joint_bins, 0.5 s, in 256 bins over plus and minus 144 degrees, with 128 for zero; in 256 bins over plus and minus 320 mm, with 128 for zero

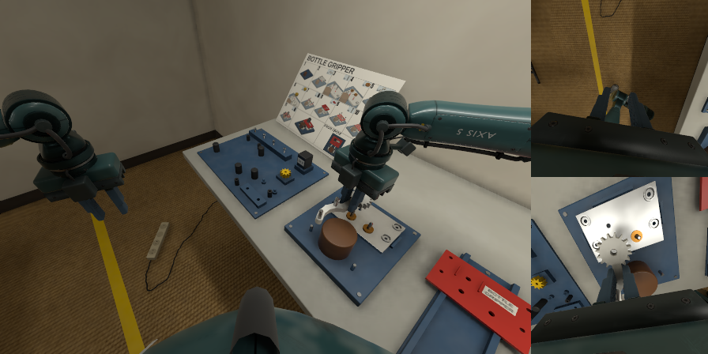R joints 99 51 -99 114 -85 86 -56, 415 -201 923, 0 -1 -100, -88 -48 0, 13. L joints 117 67 -117 115 -82 84 -114, 399 309 937, 0 0 -100, 36 -93 0, 32. Torso joints 344. Base. Head -2 42. Camera 113 -3 1279, 74 -3 -67, -3 -100 0

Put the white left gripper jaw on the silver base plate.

127 128 128 128 127 127 128 0 128 128 128 128 128 128 128 75 128 128 128 128 128 128
